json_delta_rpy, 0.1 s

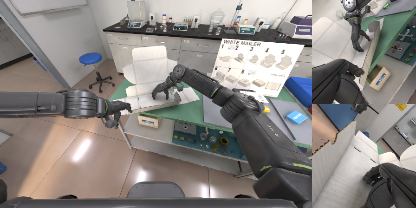R 590 -30 814, 1 1 -100, 2 100 1, 66, tips 13 0 105, 17 78 105, 3 79 105, -11 79 102, -23 79 90. L 390 142 889, -1 0 -100, -88 47 0, 81, tips 13 11 103, 17 -86 105, 3 -89 105, -11 -90 102, -24 -87 86. Base. Head 0 48. Camera 128 1 1273, 67 0 -74, 0 -100 0

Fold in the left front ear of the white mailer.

{"right": {"grip": 0.63}, "left": {"position": {"x": -0.7, "y": 0.0, "z": -5.3}, "rotation": {"roll": 0.6, "pitch": 1.8, "yaw": 0.0}}}
